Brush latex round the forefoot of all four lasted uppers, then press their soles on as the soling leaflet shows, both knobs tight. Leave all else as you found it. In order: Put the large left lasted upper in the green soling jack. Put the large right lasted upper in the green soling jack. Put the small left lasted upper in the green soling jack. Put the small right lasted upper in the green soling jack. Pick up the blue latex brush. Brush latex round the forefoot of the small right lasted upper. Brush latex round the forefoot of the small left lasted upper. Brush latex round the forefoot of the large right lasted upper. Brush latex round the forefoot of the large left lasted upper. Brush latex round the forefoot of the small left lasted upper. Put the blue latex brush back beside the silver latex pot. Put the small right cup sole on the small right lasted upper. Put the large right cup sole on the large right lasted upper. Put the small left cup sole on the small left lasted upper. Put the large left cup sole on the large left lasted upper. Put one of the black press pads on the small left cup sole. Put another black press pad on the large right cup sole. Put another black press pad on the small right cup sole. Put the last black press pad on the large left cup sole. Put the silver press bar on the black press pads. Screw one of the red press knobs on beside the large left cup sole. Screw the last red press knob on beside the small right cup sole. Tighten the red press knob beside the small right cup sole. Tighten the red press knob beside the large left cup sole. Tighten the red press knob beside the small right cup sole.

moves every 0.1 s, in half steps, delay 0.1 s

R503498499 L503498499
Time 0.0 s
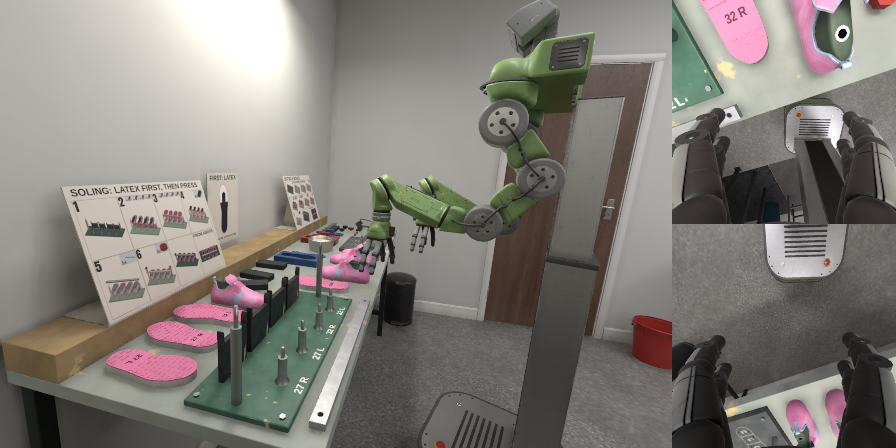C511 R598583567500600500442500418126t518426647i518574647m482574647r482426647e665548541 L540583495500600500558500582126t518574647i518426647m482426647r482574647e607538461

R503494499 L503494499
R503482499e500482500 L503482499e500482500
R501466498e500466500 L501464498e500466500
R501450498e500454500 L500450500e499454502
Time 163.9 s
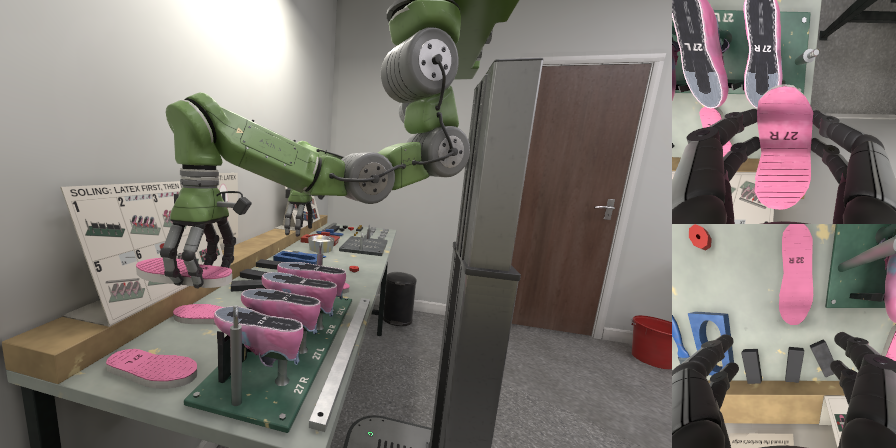C511 R475558509499600501477501403113t519435646i518565647m482565647r482435646e551509507 L446552378500600500475500403053t518535646i518466646m482466646r482538646e516509402

R535472416e517500489
R520482443e507496492
R509492471e499498497
Re498500499
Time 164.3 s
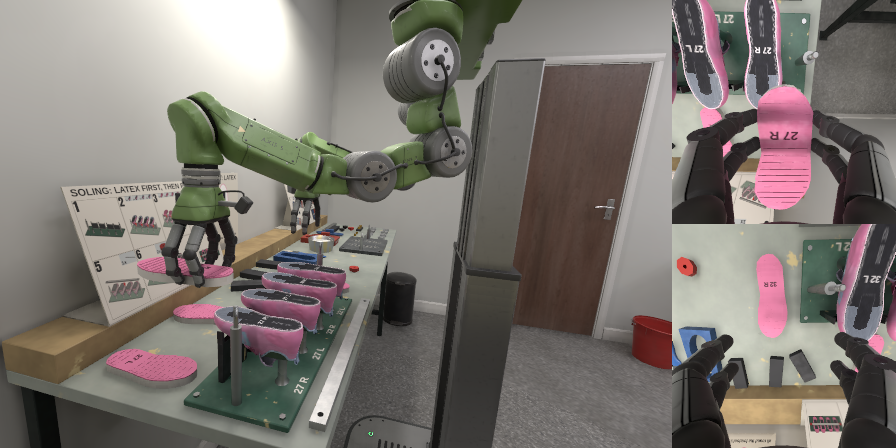C511 R479554496500600501476501403113t519435646i518565647m482565647r482435646e554509505 L446552378500600500475500403053t518535646i518466646m482466646r482538646e516508402

hold
R504498500
hold
hold
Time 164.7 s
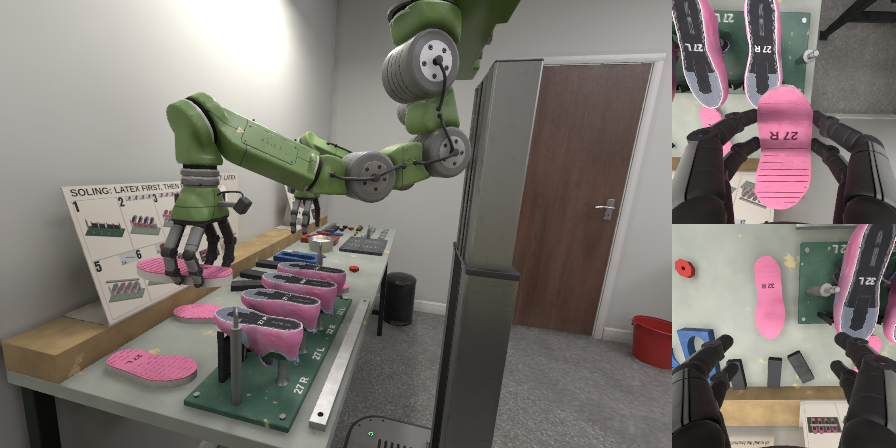C511 R480553496500600500477500403113t519435646i518565647m482565647r482435646e554509505 L446552378500600500475500403053t518535646i518466646m482466646r482538646e517508402

hold
R503500502 L503496504
hold
R503498502
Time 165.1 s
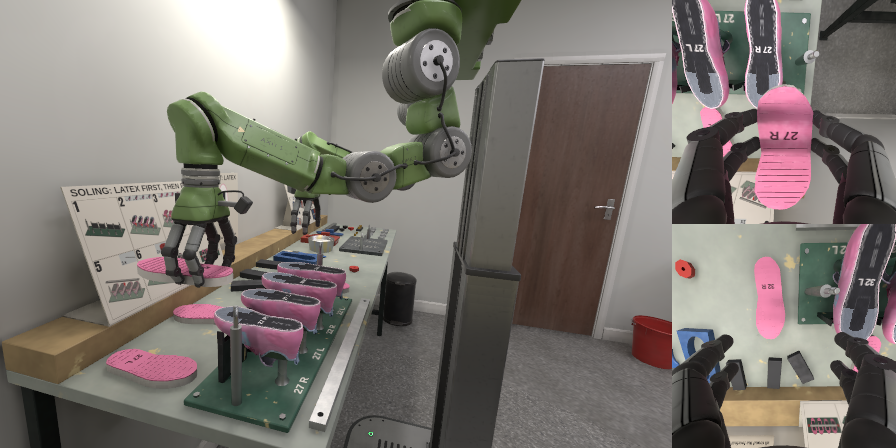C511 R480554496500600500477500403113t519435646i518565647m482565647r482435646e554509505 L446552378500600500475500403053t518535646i518466646m482466646r482538646e517508403

hold
hold
B496498500
B485493500
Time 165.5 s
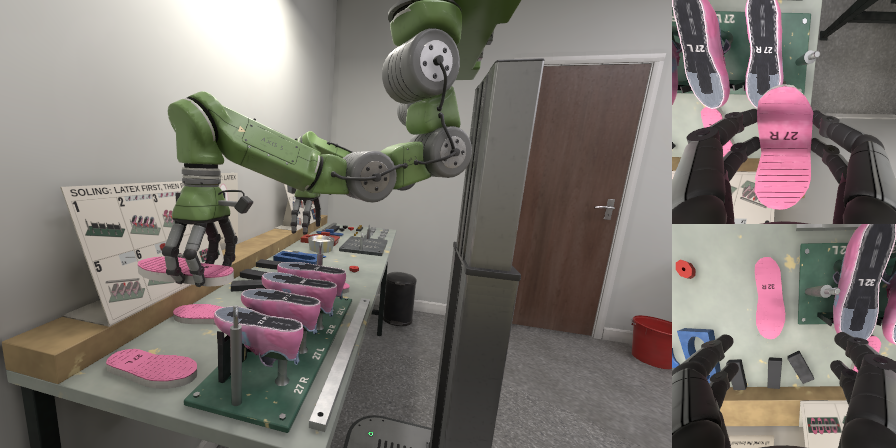C511 R480553496500600500477500403113t519435646i518565647m482565647r482435646e555509505 L446552378500600500475500403053t518535646i518466646m482466646r482538646e517508403

B469486500
B458481500
B454480501
B459482501
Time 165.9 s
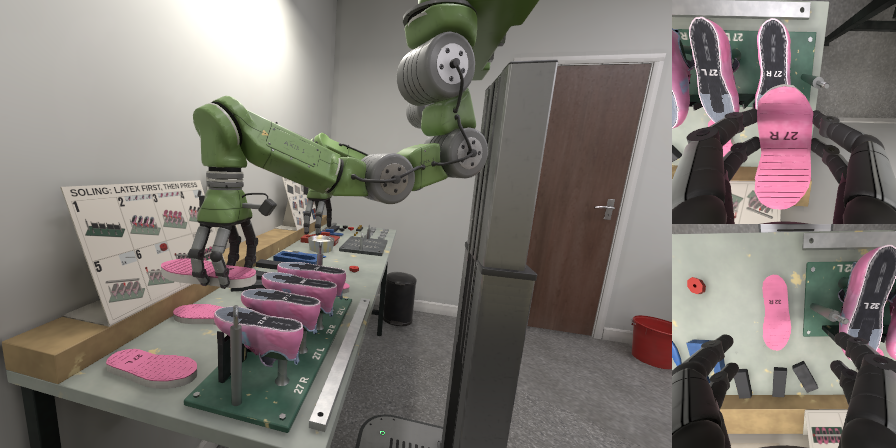C511 R496553499500600500477500403113t519435646i518565647m482565647r482435646e572509508 L462552381500600500475500403053t518535646i518466646m482466646r482538646e534508406

B470487500
hold
hold
hold
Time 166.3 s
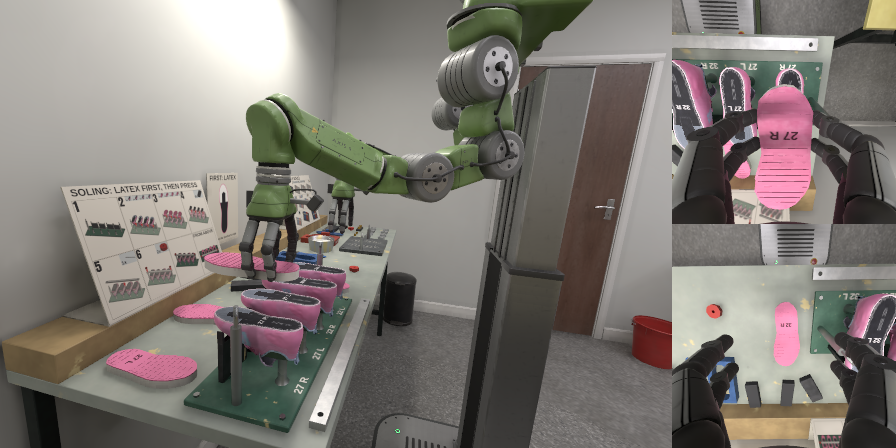C511 R506553501499600500477500403113t519435646i518565647m482565647r482435646e578509509 L472551383499600500475500403053t518535646i518466646m482466646r482538646e541508406

hold
hold
hold
hold
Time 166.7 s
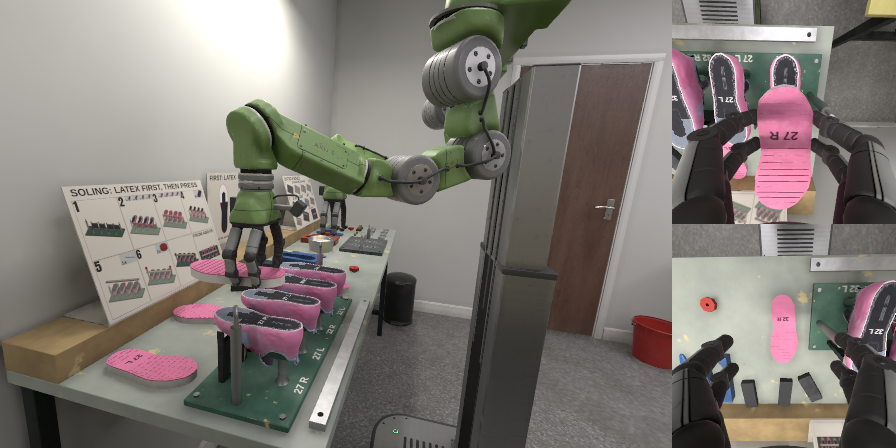C511 R504553500500600500477500403113t519435646i518565647m482565647r482435646e579509509 L470552382500600500475500403053t518535646i518466646m482466646r482538646e541508407

L506496501
hold
hold
L496506500
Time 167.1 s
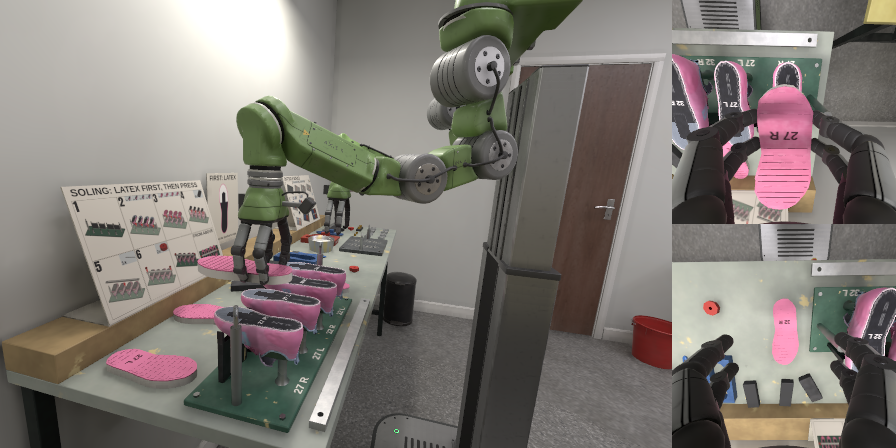C511 R504553500500600500477500403113t519435646i518565647m482565647r482435646e579509509 L471552382500600500475500403053t518535646i518466646m482466646r482538646e541508406

L498522499
L501540498
L501558498
L497562498
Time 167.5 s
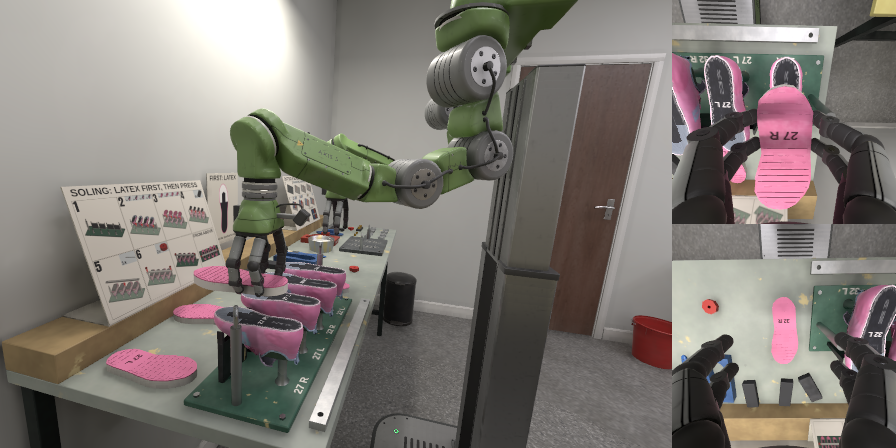C511 R504553500500600500477500403113t519435646i518565647m482565647r482435646e579509509 L470560382500600500475500403053t518535646i518466646m482466646r482538646e541512406

L496556500
L497540501
L502522501
hold
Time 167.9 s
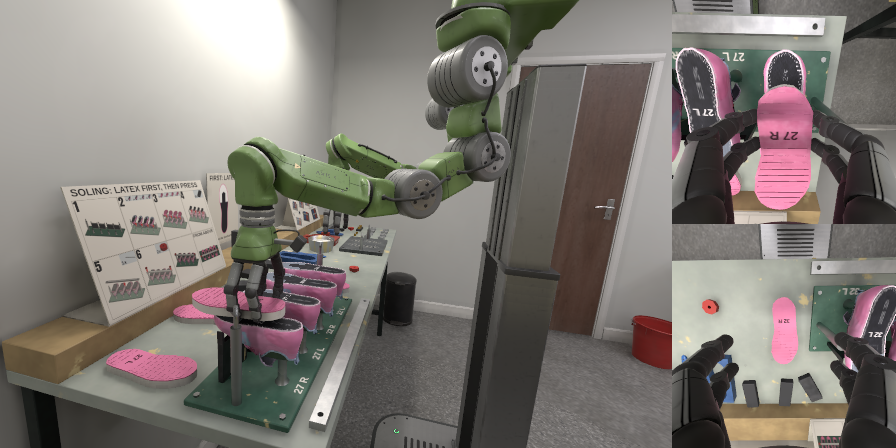C511 R504553500500600500477500403113t519435646i518565647m482565647r482435646e579509509 L469569381501600500475500403053t518535646i518466646m482466646r482538646e541516406

hold
hold
R502526501t500504500i500497500m500497500r500504500 L532498492500500500500
R502556501t500506500i500495500m500495500r500506500 L556504485499502497500
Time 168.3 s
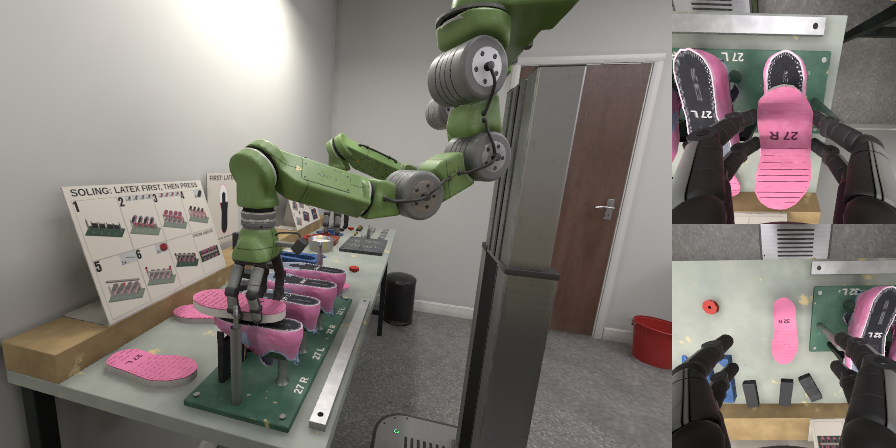C511 R504555500500600500477500403112t519436646i518564647m482564647r482436646e579510509 L471569381500600500475500403053t518535646i518466646m482466646r482538646e543516407

R502582501i500495500m500495500r500506500 L552518488
R502592501i500495500m500495500r500506500 L531528494
R500598500i500495500m500495500r500506500 L514522499
R500600500499498502500t500501500i500495500m500495500r500506500 L504508500
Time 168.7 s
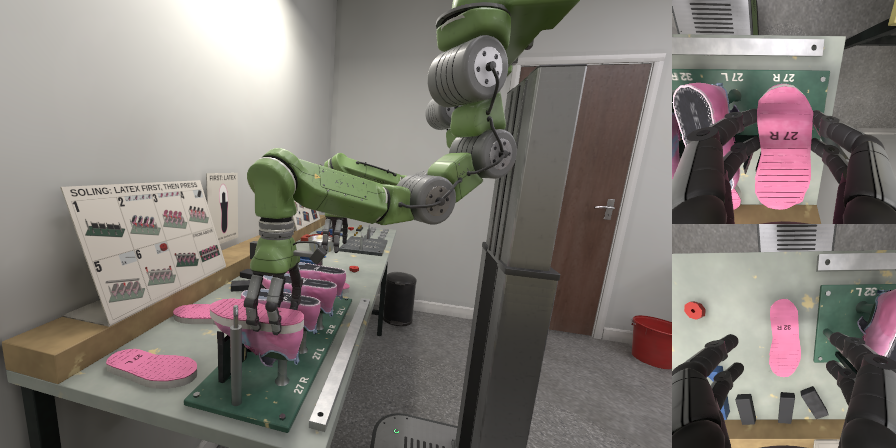C511 R504573500501600500477501403100t519441646i518558646m482558647r482444646e580518509 L478574379501600500474500403053t518535646i518466646m482466646r482538646e548519408

R500602500t500502500i500495500m500495500r500506500
R501600503t500503500i500495500m500495500r500506500
R502594501t500504500i500494500m500495500r500506500 Li500520496m500519496r500479495
R502586501t500504500i500494500m500495500r500506500
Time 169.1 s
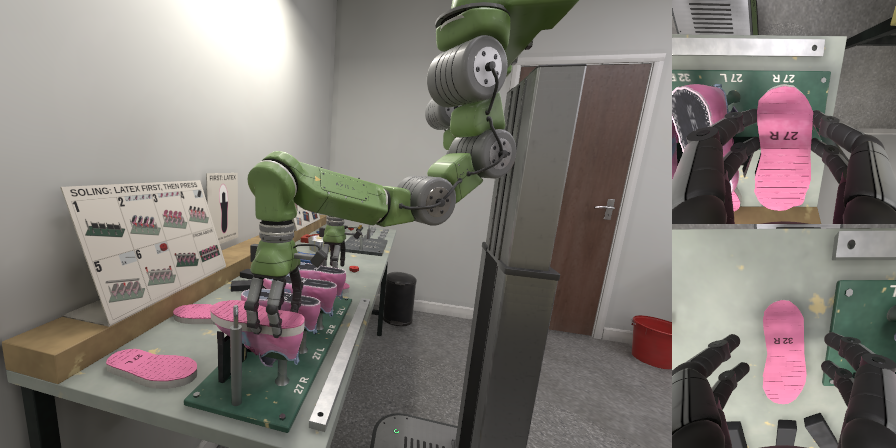C511 R504594500501600500478500403091t519445646i518552646m482552646r482451646e579524509 L478574379501600500474500403053t518535646i518466646m482466646r482538646e548519408

R503568499t500504500i500494500m500495500r500506500
R502548501t500504500i500495500m500495500r500506500
R502526501t500504500i500495500m500495500r500506500
Rt500505500i500495500m500495500r500505500
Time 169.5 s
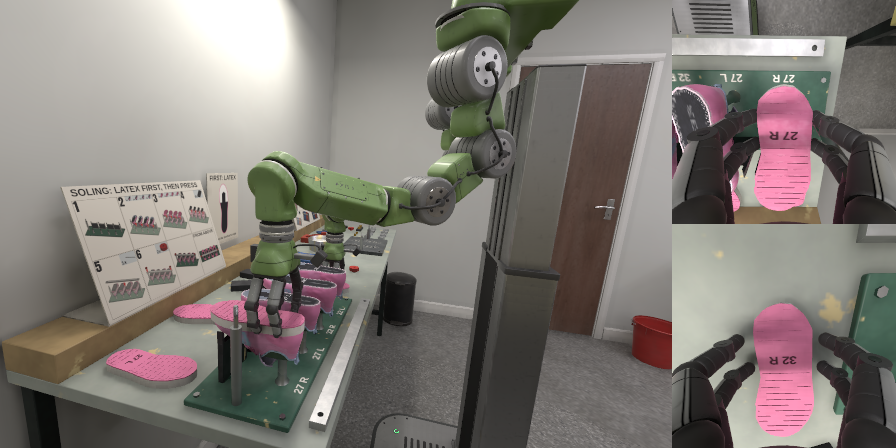C511 R503605500501600500478500403080t519450646i518545646m482546646r482458646e578527509 L478574379501600500474500403053t518535646i518466646m482466646r482537646e548519408

Rt500505500i500495500m500495500r500505500
Rt500505500i500495500m500495500r500505500
Rt500504500i500495500m500495500r500505500
Rt500504500i500495500m500495500r500500501
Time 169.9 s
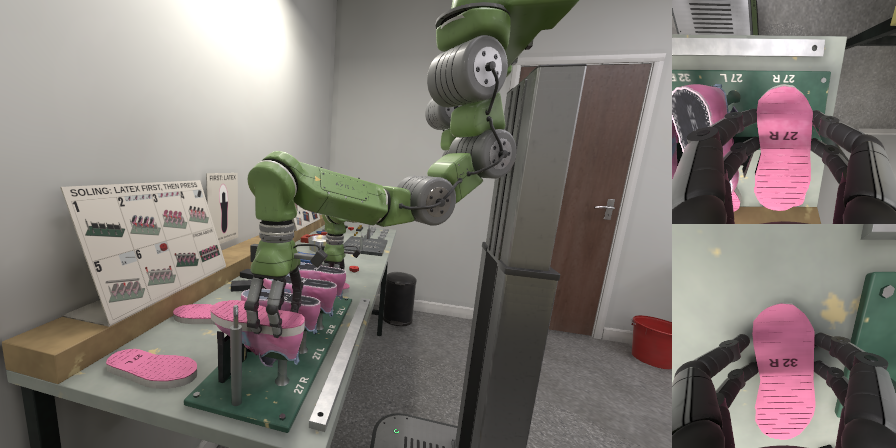C511 R504605500500600500478500403068t519456646i518540646m482542646r482462646e579527509 L478574379501600500474500403053t518535646i518466646m482466646r482537646e548519408

Rt500505500i500495500m500500501r500499500
Rt500505500i500501500m500501500
Rt500505500i500501500m500501500
Rt500501500i500498500m500498500r500502500
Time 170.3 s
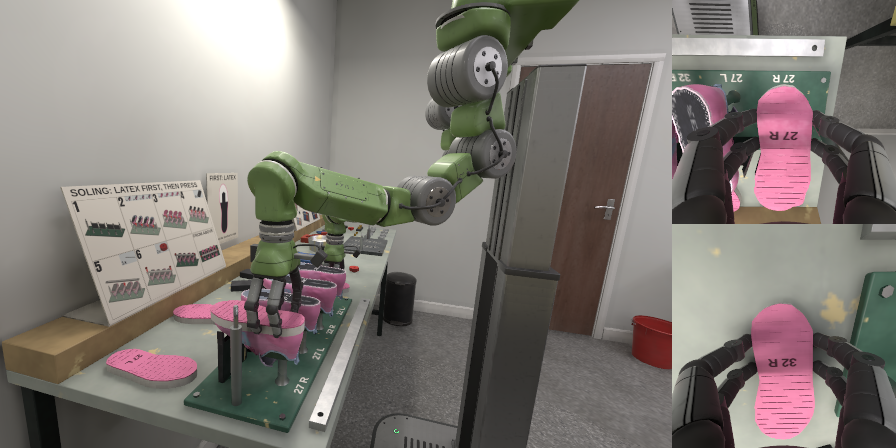C511 R504605500500600500478500403063t519461646i518539647m482542647r482460646e579527509 L478574379501600500474500403053t518535646i518466646m482466646r482537646e548519408

Rt500505500i500488499m500490499r500510499
Rt500510498i500480496m500481497r500517497
Rt500514498i500476495m500478496r500521496
Ri500478495r500521496
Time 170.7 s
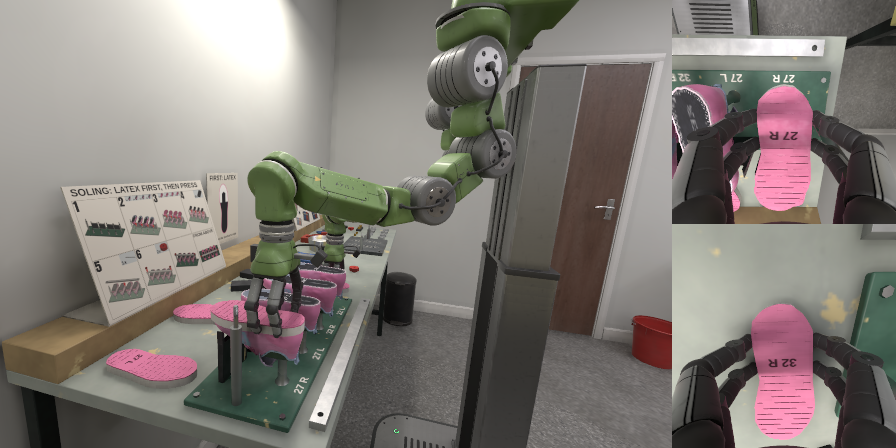C511 R504605500500600500478500403059t519461646i518536646m482539646r482462646e579527509 L478574379501600500474500403053t518535646i518466646m482466646r482537646e548519408

Rt500514498i500479496m500481497
hold
R503494499 Lt500490498i500515497m500515497r500484497
R503470499 L503500499t500497499i500505499m500505499r500495499
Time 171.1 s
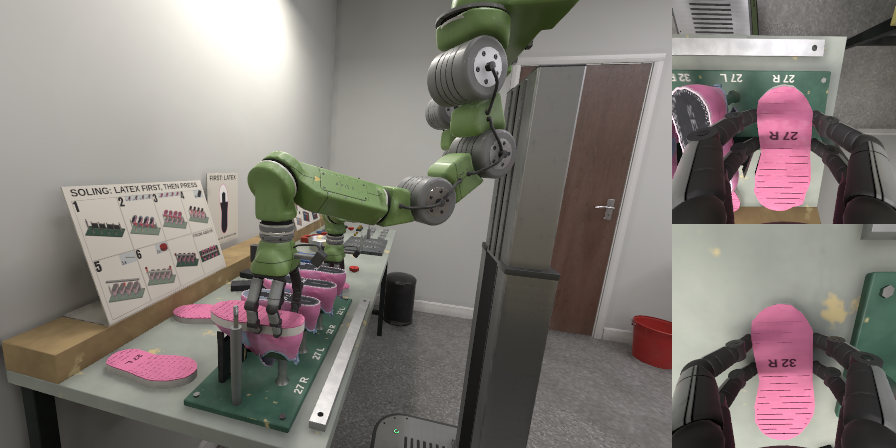C511 R504605500500600500477500403059t519461646i518536646m482539646r482462646e579527509 L478574379501600500474500403053t518535646i518466646m482466646r482538646e548519408

R503440499 Lt500501500i500499500m500499500r500501500
R502408497 Lt500501500i500499500m500499500r500501500
R508390490 L502500501t500502500i500498500m500499500r500502500
R510378483 Lt500502500i500498500m500498500r500502500
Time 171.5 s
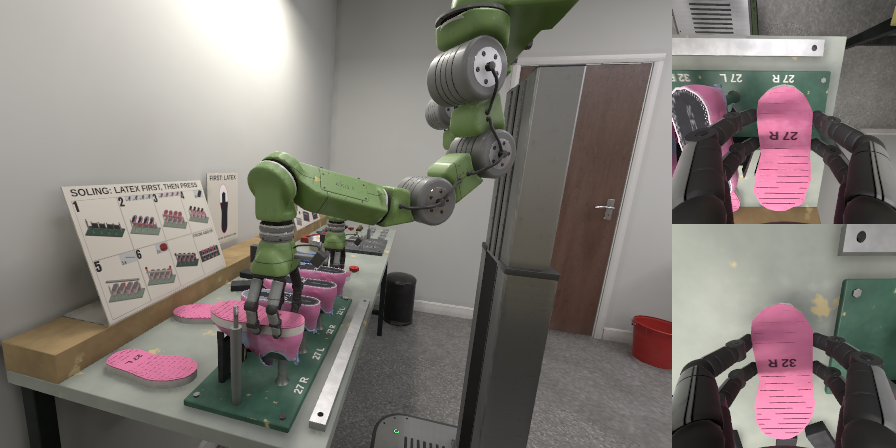C511 R504588499499600500477500403059t519461646i518536646m482539646r482462646e581523509 L478574379501600500474500403058t518537646i518464646m482463646r482540646e548519408

R513376477501502498500 L502494501t500506500i500493500m500494500r500505500
R516376472 L502464501t500510500i500489500m500488500r500510500
R519380465499502497500 L502430501500498500500t500510500i500489500m500489500r500509501
R527398447498504499500e500458496 L498404508500488500500r500505501e495476497
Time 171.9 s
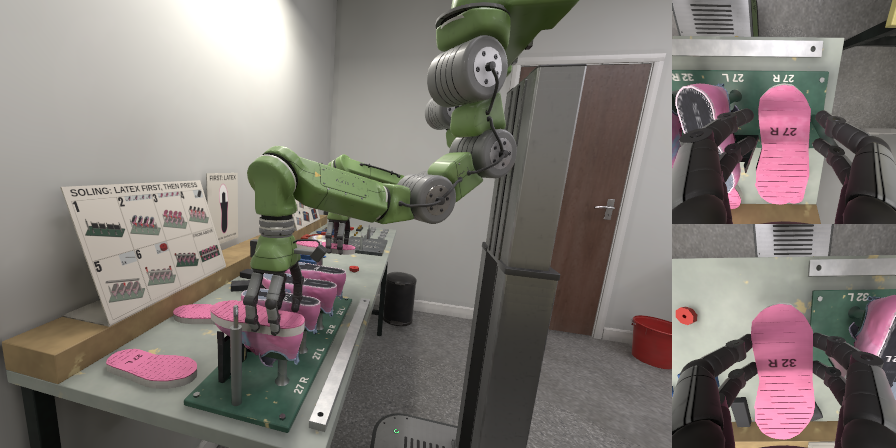C511 R507563493500600500476500403059t519461646i518536646m482539646r482462646e582513509 L478567379501600500475500403076t518547646i518454647m482454647r482548646e548516408

R537420429500506500500 L494402515500472500500
R543454419501506498500e502494492 L485436523500448500500e484450500
R544478417499504497500 L477474533501428498500
R533494432498504499500 L474502538501420498500
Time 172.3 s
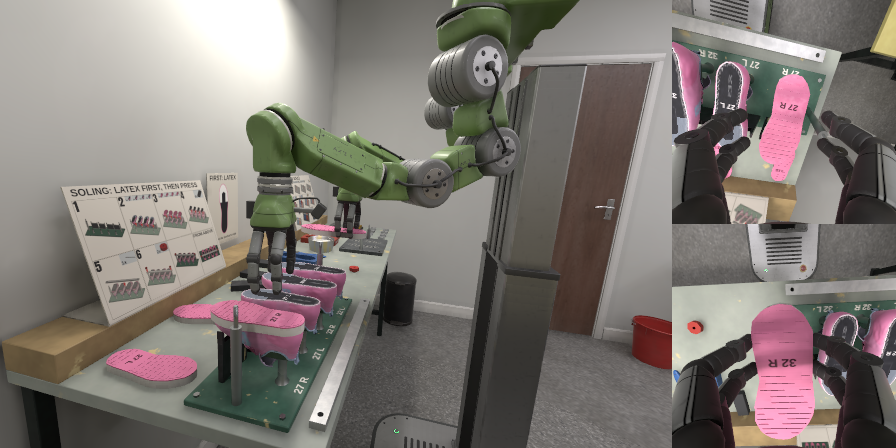C511 R515552478499600501473500404059t519461646i518536646m482539646r482462646e583510507 L475554383501600500507500400082t518549646i518451647m482451646r482549647e545508408

R525498450 L472508537500416500500e485492506
R515498474498502499500 L474510538499416502500e485502506
L474510538499416502500
L474508538501418503500
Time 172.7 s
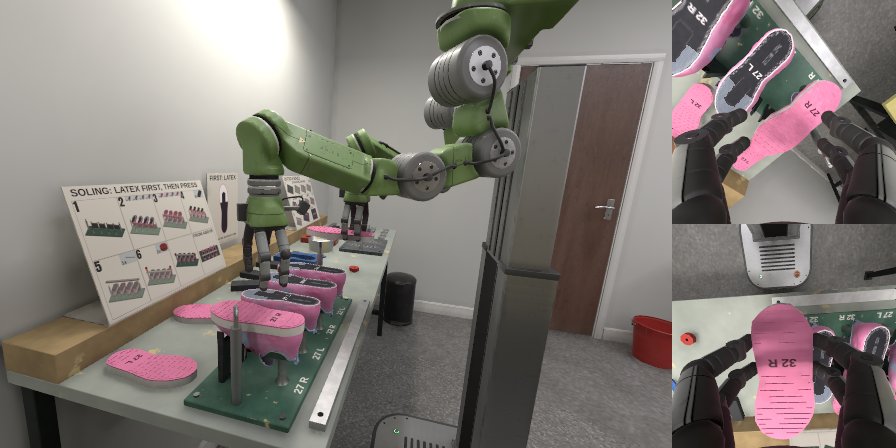C511 R518552471500600500471500404059t519461646i518536646m482539646r482462646e583509507 L469556391501600500562499422082t518549646i518451646m482451646r482549647e542506409

L476508539501418503500
L474508538501418503500e483498506
L474510538500416500500e480502507
L474510538500416500500
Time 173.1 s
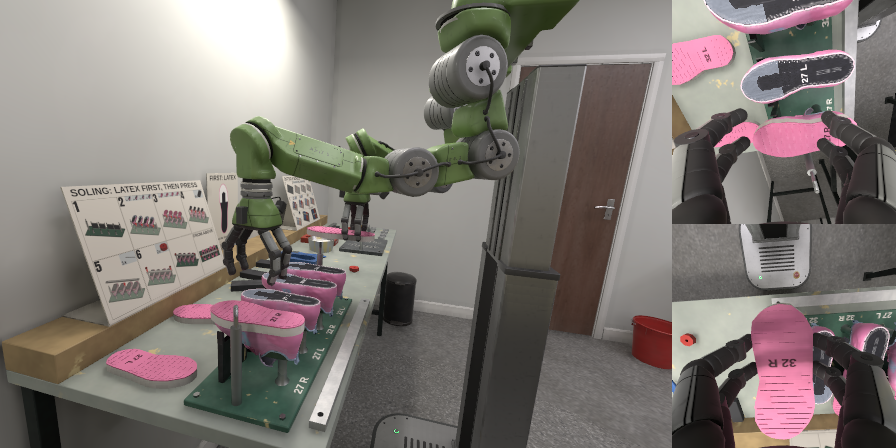C511 R518552471500600500471500404059t519461646i518536646m482539646r482462646e583510507 L463559399501600500595499469082t518549646i518451646m482451646r482549647e538505410

L473508540499416502500
L474510538499418502500
L474510538501418503500
L474510538501418503500
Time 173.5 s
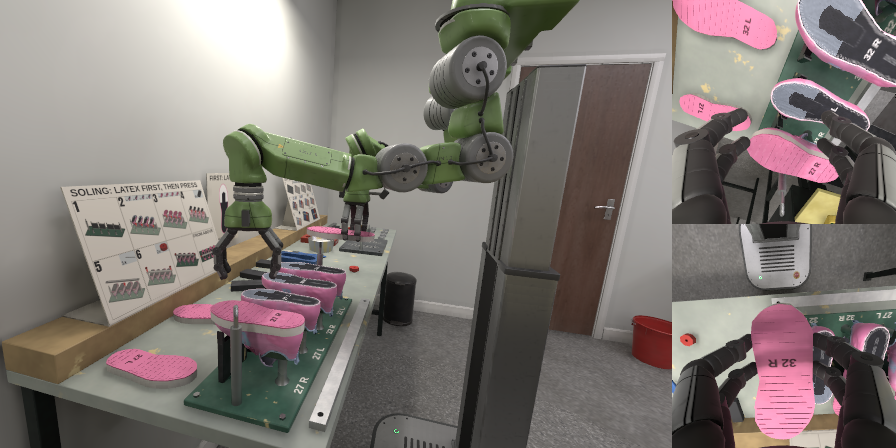C511 R518552471500600500471500404059t519461646i518536646m482539646r482462646e583510507 L457561407501600500596499528082t518549646i518451646m482451646r482549647e533502412

L475510537499416502500
L474508538499418502500
L474508538500418500500
L476508535500422500500
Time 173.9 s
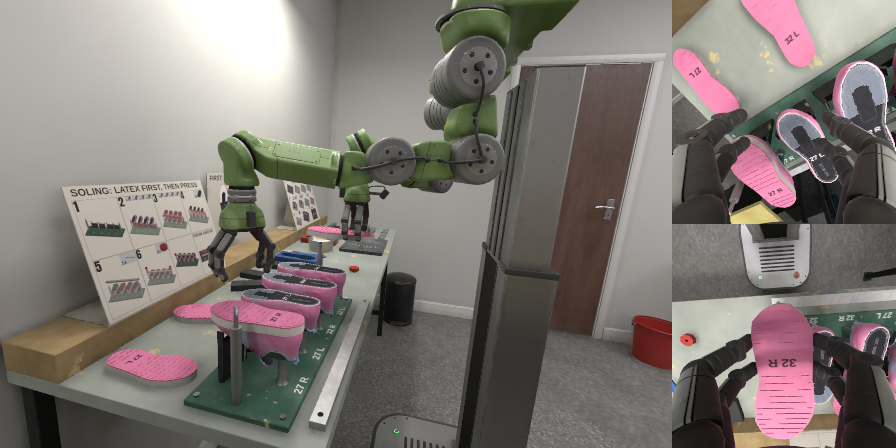C511 R518552471500600500471500404059t519461646i518536646m482539646r482462646e583510507 L451563414501600500564500577082t518549646i518451646m482451646r482549647e528499415

L480508532501430503500
L485506526501446503500
L490504517499462502500
L495500509500480500500
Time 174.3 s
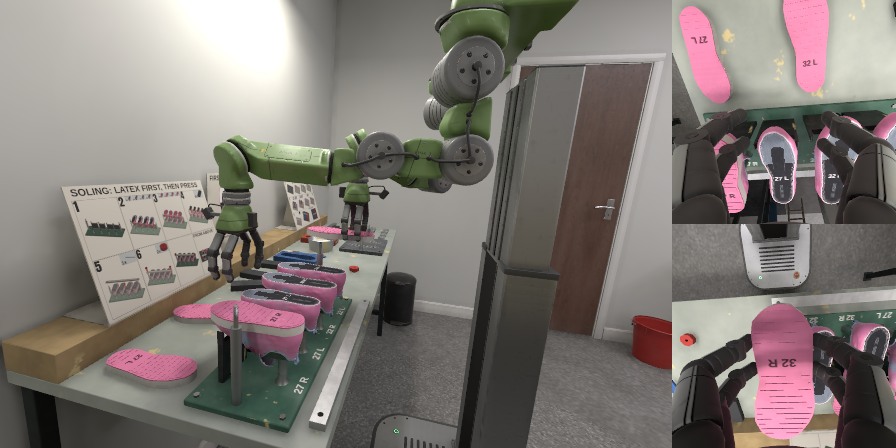C511 R518552471500600500471500404059t519461646i518536646m482539646r482462646e584510507 L447565419500600500529500596082t518549646i518451646m482451646r482549647e524497416

L501498503500492500500
L502498501
Le503508499
hold
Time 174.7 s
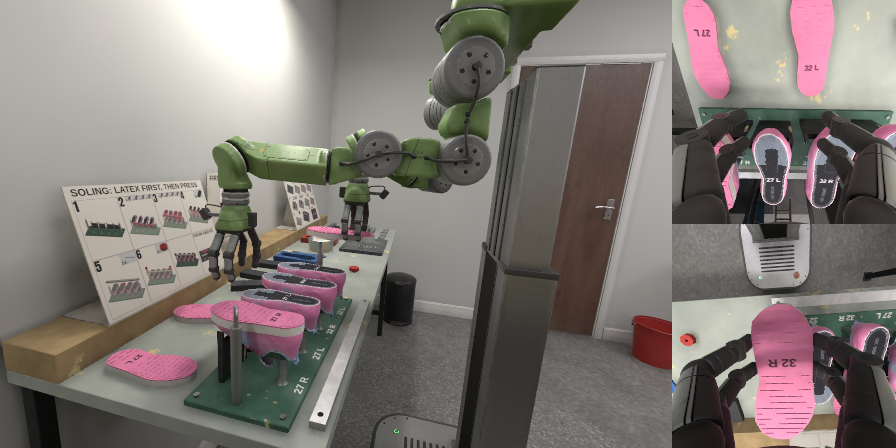C511 R518552471500600500471500404059t519461646i518536646m482539646r482462646e584510507 L447565420500600500525500597082t518549646i518451646m482451646r482549647e524497417

hold
hold
B503506500
B509518500
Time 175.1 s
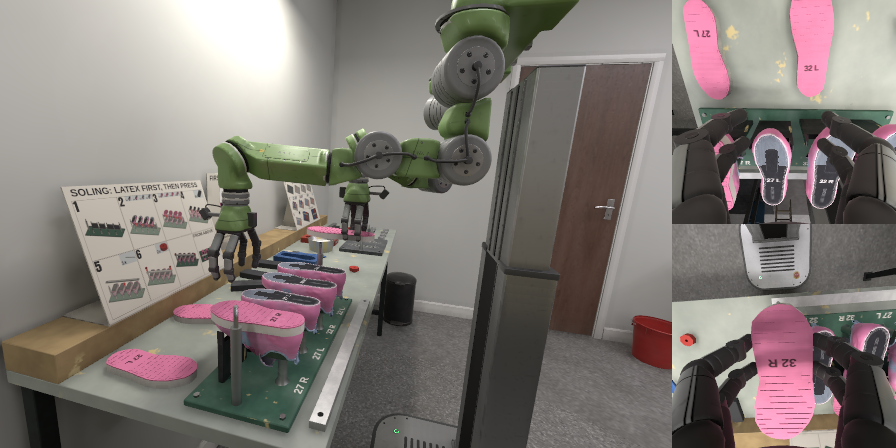C511 R518552471500600500471500404059t519461646i518536646m482539646r482462646e583510506 L447565420500600500526500597082t518549646i518451646m482451646r482549647e523497416

B515531501
B521542501
B525550501
B528555501
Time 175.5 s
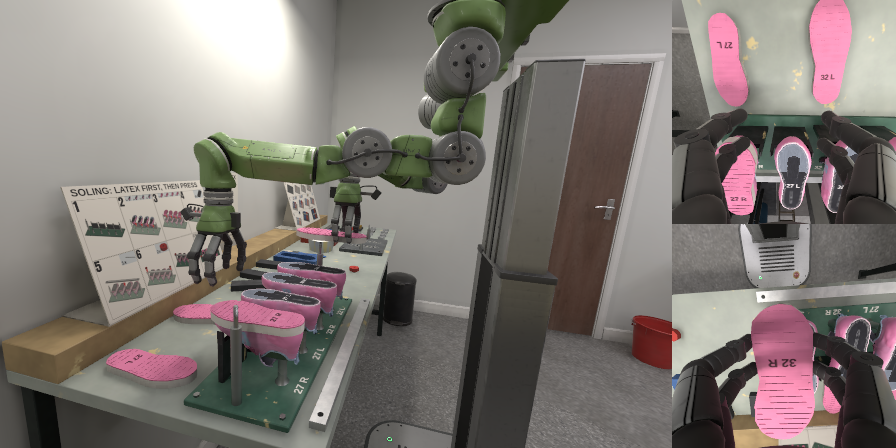C511 R506552458500600500471500404059t519461646i518536646m482539646r482462646e571510493 L435565406500600500525500597082t518549646i518451646m482451646r482549647e511498403

B529555501
B527553501
B524547501
B519538501
